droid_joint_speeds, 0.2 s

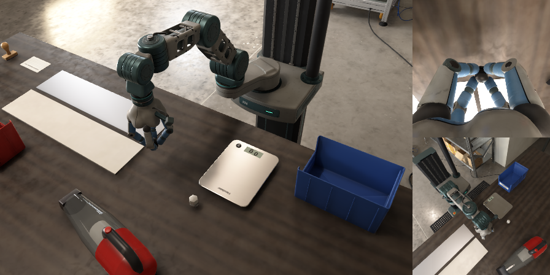R joints 22 -22 29 62 -2 90 54, 658 -55 106, 0 0 -100, 62 -78 0, 21, tips 0 -19 157, 20 0 157, 0 21 157, -20 0 157. Torso joints 590. Camera 1167 551 883, -55 -44 -71, -57 82 -6

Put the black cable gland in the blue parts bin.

[-0.02, -0.01, -0.03, 0.04, 0.00, -0.01, 0.03, 0.96, 0.000, 0.000, 0.000, 0.000, 0.000, 0.000, 0.000, 0.000, 0.000, 0.000, 0.000, 0.000, 0.000]
